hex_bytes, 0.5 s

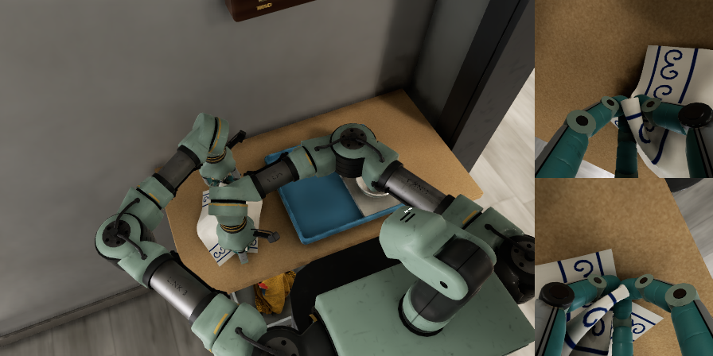R -116 993 429, 1 100 -4, -70 -2 -72, 0, tips 0 -12 145, 5 0 141, -5 1 141. L -174 945 615, -6 99 15, 97 9 -22, 2, tips 0 16 146, 5 2 148, -4 2 148. Base. Camera 1006, -4 84 54, 100 5 0

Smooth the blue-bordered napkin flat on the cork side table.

8077CE8038028077CEC8F80089378A7697A475089A7AE74F800800800800800800E48800800800800800800800800800800800800
